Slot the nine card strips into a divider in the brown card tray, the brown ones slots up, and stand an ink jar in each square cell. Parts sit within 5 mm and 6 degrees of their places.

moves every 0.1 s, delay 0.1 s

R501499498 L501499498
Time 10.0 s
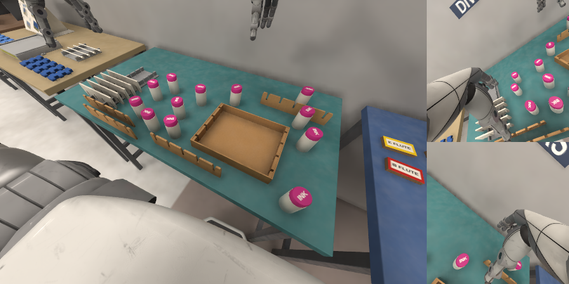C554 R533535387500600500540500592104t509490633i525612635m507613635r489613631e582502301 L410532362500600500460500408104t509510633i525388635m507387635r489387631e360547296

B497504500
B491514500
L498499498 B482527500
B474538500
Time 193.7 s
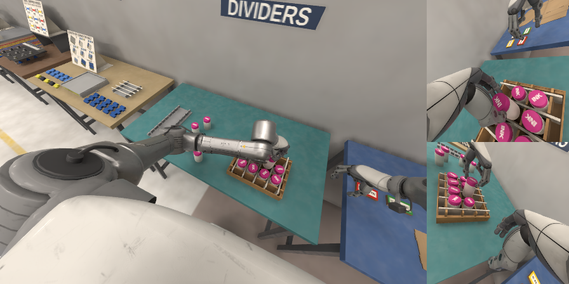C553 R630639302500600500473500596055t513515634i526586636m507587635r489543571e653531215 L570643336500600500407500463038t514477634i526423635m507422635r489453560e460611334

L498506499t501479495
L498509499500500499500t501479495
L498512499t501479495
L498518499t501479495
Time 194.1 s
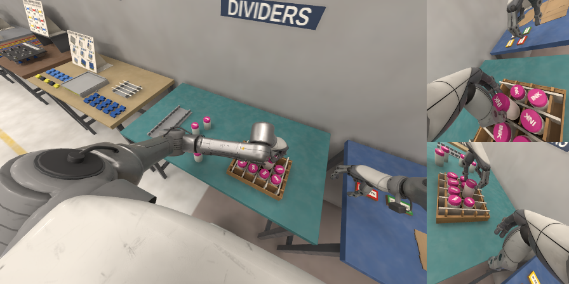C553 R630639302500600500473500596055t513515634i526586636m507587635r489543571e653531215 L570646336501600500407501463038t514477634i526423635m507422635r489453560e459612333

L498522499t501479495
L498524499t501479495
L499524499t501479495e498506494
L499518499t501479495
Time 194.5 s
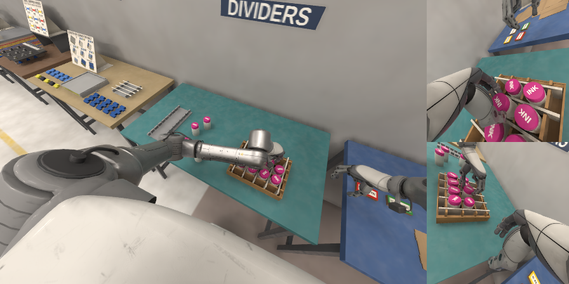C553 R630639302500600500473500596055t513515634i526586636m507587635r489543571e653531215 L569656336501600500407501463038t514477634i526423635m507422635r489453560e457616330

L498512499t502479495
L498505500t502479495
Lt502479495
Lt502479495
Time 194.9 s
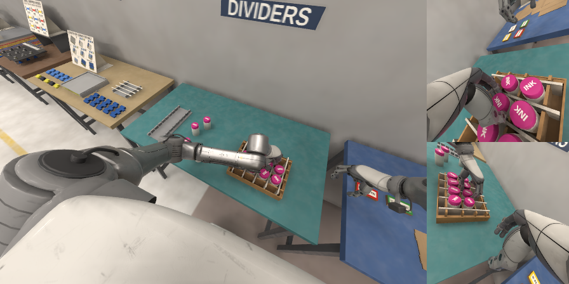C553 R630640302500600500473500596055t513515634i526586636m507587635r489543571e653531215 L569660335501600500407501463038t514477634i526423635m507422635r489453560e457617329

Lt502479495
L499500499t501484497i499507499m500507498
Lt500495499i500502499m500503499
L499501499t500501500i500499500m500499500
L499500500
Li500499500m500499500
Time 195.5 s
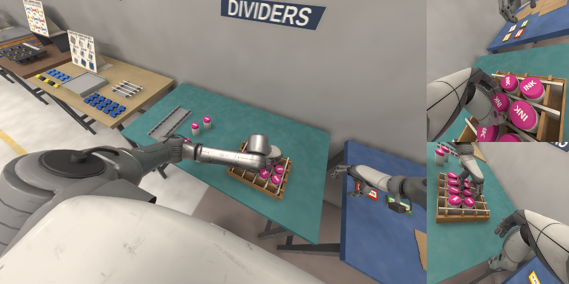C553 R630640302500600500473500596055t513515634i526586636m507587635r489543571e653531215 L570660336501600500407501463041t514479634i526422635m507421635r489453560e457617329

Lt500501500i500499500m500499500
L499496499t500502500i500497500m500497500
L498487499t499506500i500493500m500493500r500501503
L498477500t499506500r500503506
L495472500500501500500t499504500i499495500r500503507
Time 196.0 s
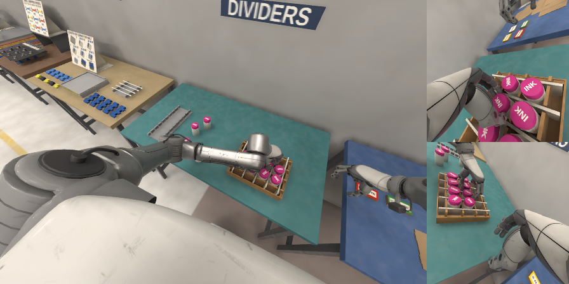C553 R630640302500600500473500596055t513515634i526586636m507587635r489543571e653531215 L570658335501600500407501463047t513482634i526418635m507418635r489454561e457617329

L491471501500502500500t500501500r500502507
L477477504500504500500
L463487507500506500500r500500503
L452496510500508500500
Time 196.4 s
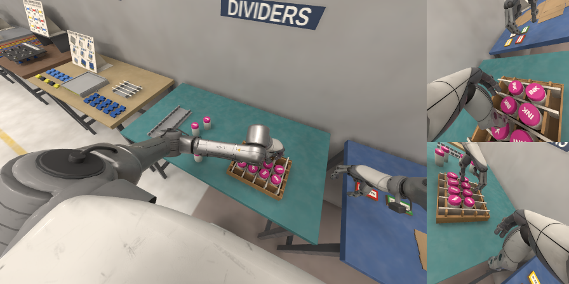C553 R630640302500600500473500596055t513515634i526586636m507587635r489543571e653531215 L565648337502600500406502466055t513485634i525414635m507414635r489457569e453613334

L447501511499509500500r500500501
L445503512499509501500e445479508
L445504511500509501500
L446503511500509501500
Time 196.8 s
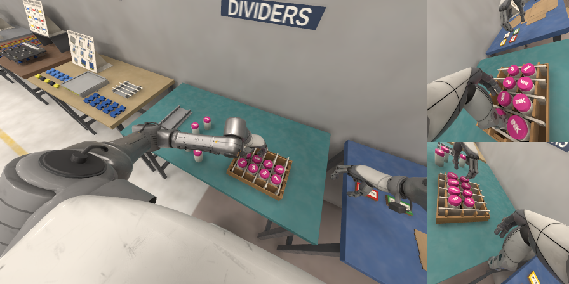C553 R630639302500600500473500596055t513515634i526586636m507587635r489543571e653531215 L545647341502600500403502477055t513485634i525414635m507414635r489457571e432607336

L446504511499509501500
L445504512499509500500
L445504511499509500500
L445503512499509500500
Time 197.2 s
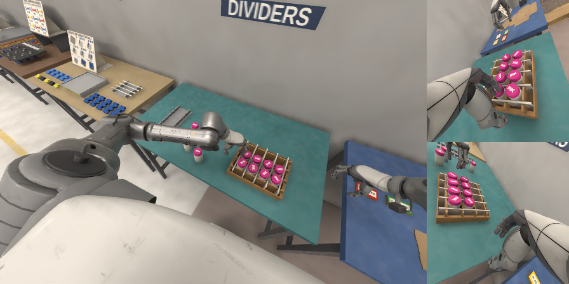C553 R630640302500600500473500596055t513515634i526586636m507587635r489543571e653531215 L523649345501600500401501490055t513485634i525414635m507414635r489457571e410596336

L445503512500510501500
L445504512500509501500
L446504511499509501500
L448504511499509500500
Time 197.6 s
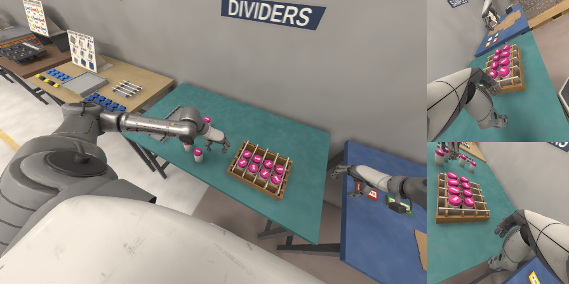C553 R631639302500600500473500596055t513515634i526586636m507587635r489543571e654531215 L504650349501600501400501502055t513485634i525414635m507414635r489457571e393580333

L453503510500508500500
L463502508500506501500
L475501505499504501500
L487500503
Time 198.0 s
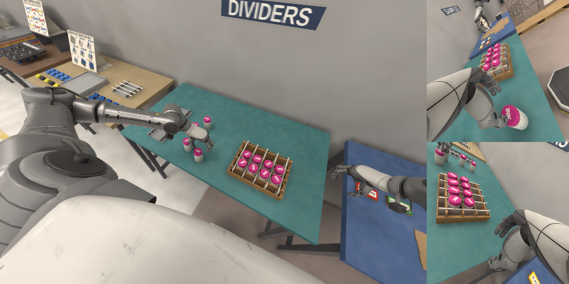C553 R631639302500600500473500596055t513515634i526586636m507587635r489543571e654531215 L483652354501600501401501515055t513485634i525414635m507414635r489457571e384566330

hold
hold
hold
hold
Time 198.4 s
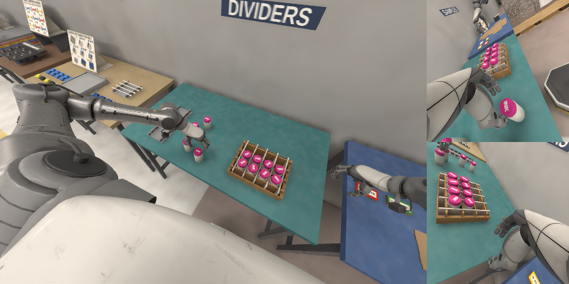C553 R631640302500600500473500596055t513515634i526586636m507587635r489543571e654531215 L479652355500600500401500516055t513485634i525414635m507414635r489457571e383564329

hold
L499500498
L500500498
hold
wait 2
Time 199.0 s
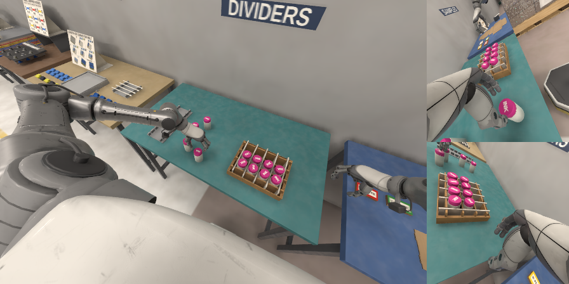C553 R631640302500600500473500596055t513515634i526586636m507587635r489543571e654531215 L480652354500600500401500516055t513485634i525414635m507414635r489457571e383564329

L499506498
L499513498501500500500
L499518498
L499517499
L499512499
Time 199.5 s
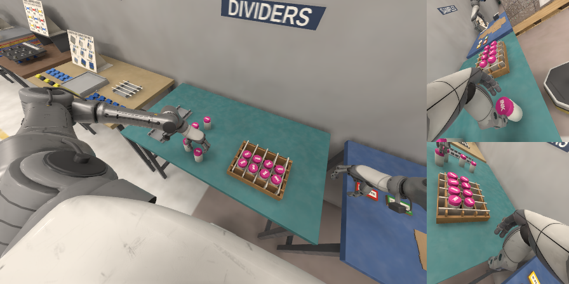C553 R631640302500600500473500596055t513515634i526586636m507587635r489543571e654531215 L479656354500600500401500516055t513485634i525414635m507414635r489457571e383567329

L499507499
hold
L500501499
hold
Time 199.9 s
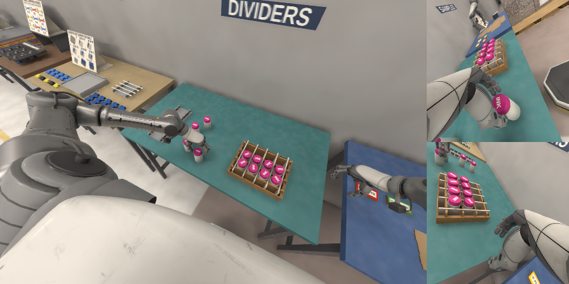C553 R631640302500600500473500596055t513515634i526586636m507587635r489543571e654531215 L479661354500600500401500516055t513485634i525414635m507414635r489457571e384570329

hold
Lt500498500i500502500m500502500
L499500499t501495500i500505500m500505500
Lt501492500i500508500m500508500
L499501499t502490500i500510500m500510500
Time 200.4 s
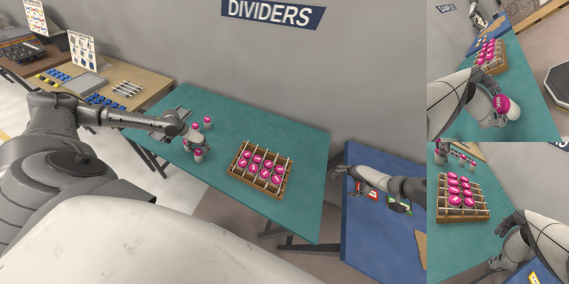C553 R631640302500600500473500596055t513515634i526586636m507587635r489543571e654531215 L479661354500600500401500516054t513484634i525415635m507415635r489457571e384570329

Lt502490500i500511500m500511500
L500499499t500498499i500499500m500500499
L500490499t500489498i499501499m500502498r500499498
L500480499t501480496i499504499m499506497r500500497
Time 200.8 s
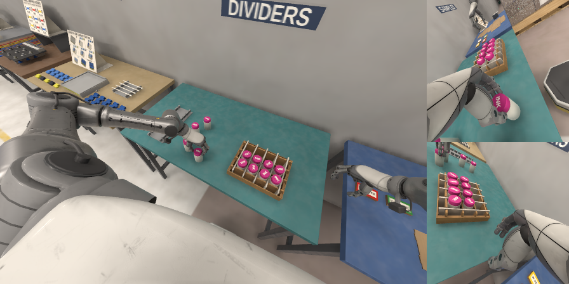C553 R631640302500600500473500596055t513515634i526586636m507587635r489543571e654531215 L479661354500600500401500516040t514479634i526423636m507423636r489457571e384570329

L502471499t501481496i499508498m499509497r500500497
L506467499t501480496i499512498m500512497r500500497
L519467501500498500500t501481496m500513497r500500497
L532471503500495500500t501480496m500512497r500500497e516500515
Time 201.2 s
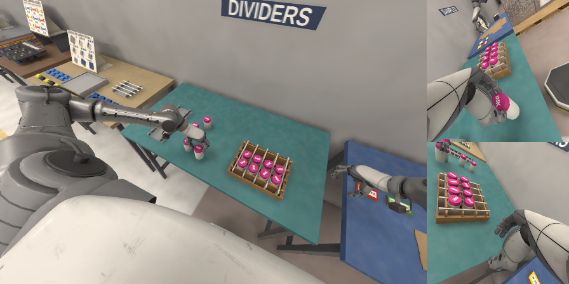C553 R631639302500600500473500596055t513515634i526586636m507587635r489543571e654531215 L481651354500600501401500516038t514476634i525422635m506421635r489456568e383564329

L544477504499492500500t501479495i499510498r500499497
L550480505500491500500t501479495r500499497
L553482504500490500500t501479495r500499497
L553483504500490500500t501479495r500499497
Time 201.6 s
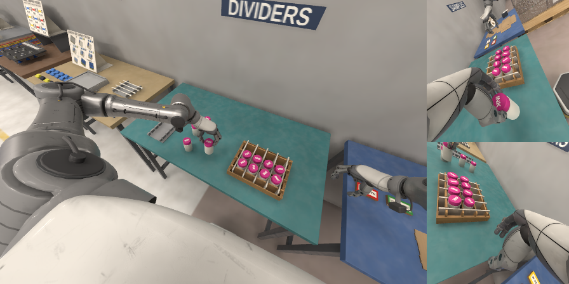C553 R631639302500600500473500596055t513515634i526586636m507587635r489543571e654531215 L494642356500600500400500508038t514477634i526423635m507423635r489456564e391568336

L553483504501490499500t501479495
L552483503501490499500t501479495r500499499
L550484503501491499500t501479495r500499499
L548485504501491499500t501479495
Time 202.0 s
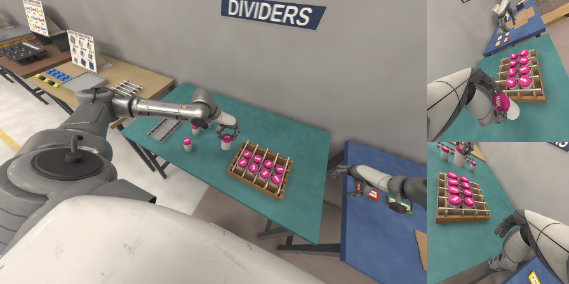C554 R630639301500600500473500596055t513515634i526586636m507587635r489543571e653531215 L519634358499600499400499492038t514477634i526423635m507423635r489454561e408577344

L543490504501492500500t501479495
L539495503501493500500t501479495
L540501503501493499500t501479495
L541508503500492499500t501479495
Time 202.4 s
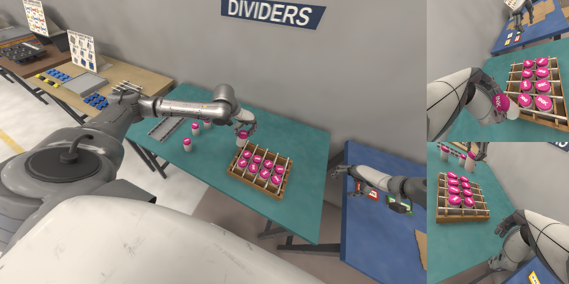C554 R630639301500600500473500596055t513515634i526586636m507587635r489543571e653531215 L538630360499600500402499481038t514477634i526423635m507423635r489454560e425582349

L532517502t501479495
L519523501t501479495
L507524500t501479495
L500520500t501479495
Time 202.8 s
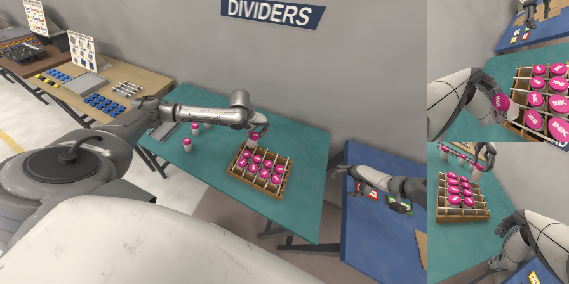C554 R630639301500600500473500596055t513515634i526586636m507587635r489543571e653531215 L552636362499600499404499474038t514477634i526423635m507423635r489454560e439589349

L497513500t501479495
Lt501479495m500510497
L498501499501500500500t501479495
Lt501479495
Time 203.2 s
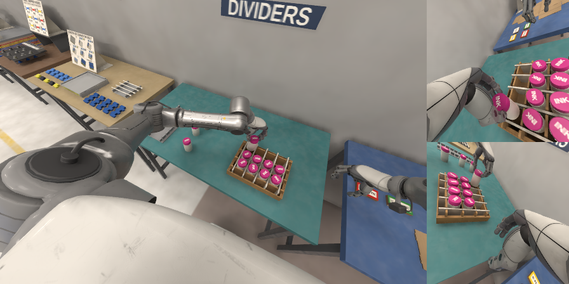C554 R630639301500600500473500596055t513515634i526586636m507587635r489543571e653531215 L552642362500600499404500474038t514477634i526423635m507423635r489454560e440592347

Lt501479495
Lt501479495
Lt501479495
Lt501479495
Lt501479495
L498498499t501479495
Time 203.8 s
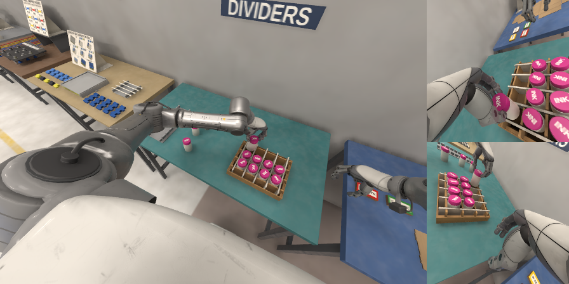C554 R630639301500600500473500596055t513515634i526586636m507587635r489543571e653531215 L552643362500600500404500474038t514477634i526423635m507423635r489454560e440593347

Lt501479495
Lt501479495
Lt501479495
Lt501479495
L498500500t501479495
L497502501499500499500t501479495
L497503501498500499500t501479495
L497503500t501479495
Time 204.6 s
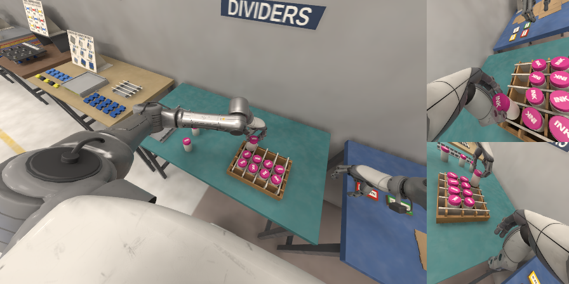C554 R630639301500600500473500596055t513515634i526586636m507587635r489543571e653531215 L552643362500600499404500474038t514477634i526423635m507423635r489454560e439593347

L498504500t501479495
L498508499t501479495
L499514499t501479495i498510498
L499520499t501479495
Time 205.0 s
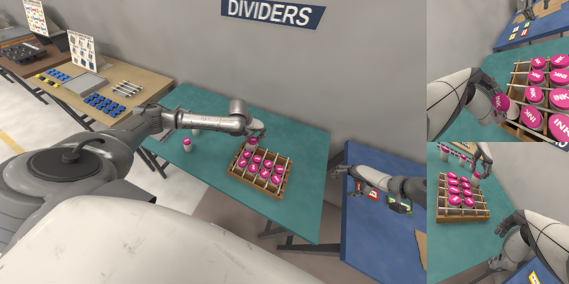C554 R630639301500600500473500596055t513515634i526586636m507587635r489543571e653531215 L551647362500600498404500474038t514477634i526423635m507423635r489454560e439594346

L499524499t501479495
L498524499t501479495
L498521499t501479495e503508495
L499515499t501479495
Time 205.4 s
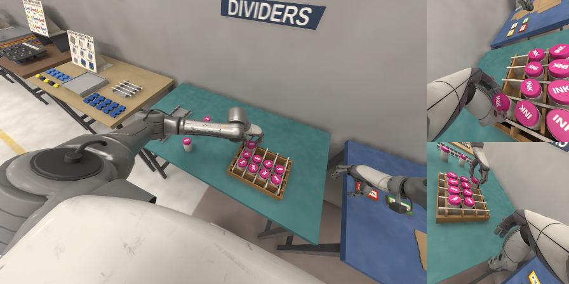C554 R630639301500600500473500596055t513515634i526586636m507587635r489543571e653531215 L551657362500600498404500474038t514477634i525423635m507423635r489454560e440599343

L499508500t501479495
Lt501479495
Lt501478495
Lt501478495
Lt500479495
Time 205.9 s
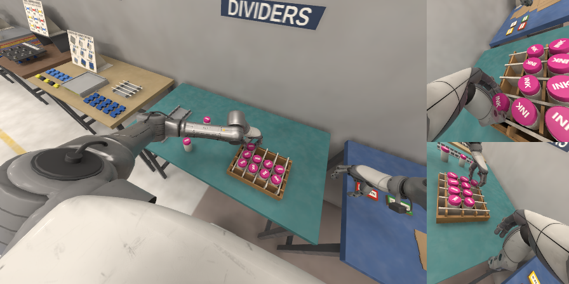C553 R630639301500600500473500596055t513515634i526586636m507587635r489543571e653531215 L552660362500600498404500474038t514477634i525423635m507422635r489454560e440600342

L498500499t500489498i499505499m500505499
L498501499t500499500i500501500m500501500
Lt500501500i500499500m500499500
L498500500
Lt500501500i500499500m500499500
L499499500i500499500m500499500
L499492499t499505500i500495500m500495500r500500501
L499482499t499507500i500492500m500492500r500502505
